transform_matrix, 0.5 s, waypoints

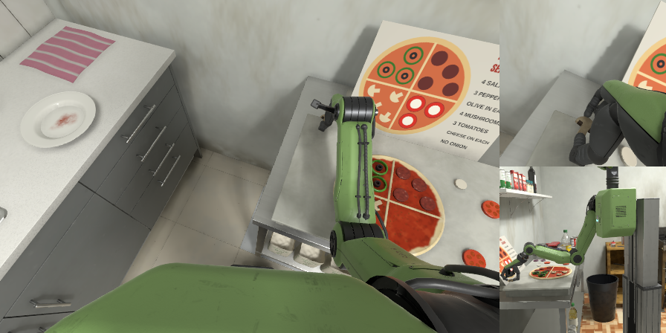R 615 -196 978, 11 17 -98, 93 -37 4, 18, tips 17 23 107, 17 68 108, 6 45 65, -10 42 58. Camera 114 4 1586, 47 3 -88, 7 -100 0
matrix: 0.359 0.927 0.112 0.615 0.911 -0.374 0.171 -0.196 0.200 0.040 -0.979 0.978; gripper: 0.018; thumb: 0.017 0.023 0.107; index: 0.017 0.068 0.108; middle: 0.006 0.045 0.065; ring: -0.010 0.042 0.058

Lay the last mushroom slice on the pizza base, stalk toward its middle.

matrix: 0.347 0.890 0.297 0.592 0.907 -0.399 0.136 -0.216 0.239 0.222 -0.945 1.047; gripper: 0.003; thumb: 0.017 0.025 0.106; index: 0.018 0.063 0.106; middle: 0.006 0.045 0.064
